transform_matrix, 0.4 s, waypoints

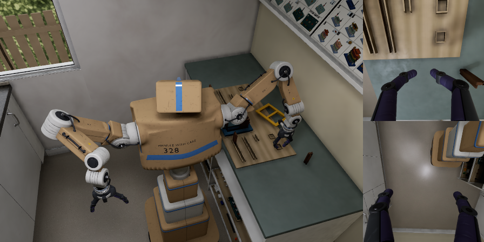R 255 -381 269, 0 0 -100, 0 100 0, 126, tips 0 -74 146, 0 74 147. L 75 585 137, 1 -1 -100, 1 100 -1, 27, tips 0 22 146, 0 -22 146. Base. Camera 880 -221 1390, -67 18 -72, 26 96 -1
right matrix: -1.000 0.000 -0.002 0.255 0.000 1.000 0.000 -0.381 0.002 0.000 -1.000 0.269; gripper: 0.126; thumb: 0.000 -0.074 0.146; index: 0.000 0.074 0.147
left matrix: -1.000 0.005 0.007 0.075 0.005 1.000 -0.015 0.585 -0.007 -0.015 -1.000 0.137; gripper: 0.027; thumb: 0.000 0.022 0.146; index: 0.000 -0.022 0.146
base: 0.000 0.000 0.000

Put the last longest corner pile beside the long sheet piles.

left matrix: -0.898 0.439 0.029 0.092 0.438 0.898 -0.033 0.632 -0.040 -0.017 -0.999 0.137; gripper: 0.031; thumb: 0.000 0.024 0.146; index: 0.000 -0.024 0.146
